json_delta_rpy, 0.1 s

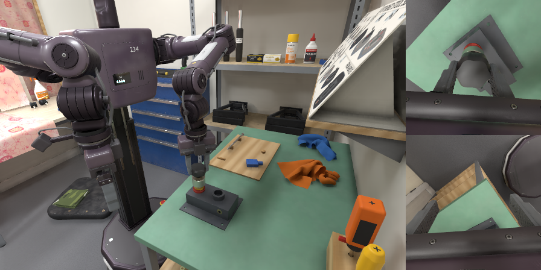R 450 -276 219, 0 0 -100, -95 31 0, 110. L 469 -2 134, 0 0 -100, 53 85 0, 46. Camera 873 -403 534, -61 66 -44, 74 67 -4

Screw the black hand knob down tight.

{"left": {"position": {"x": -0.7, "y": 0.1, "z": 0.1}, "rotation": {"roll": 0.1, "pitch": 0.0, "yaw": 0.1}, "grip": 0.33}}
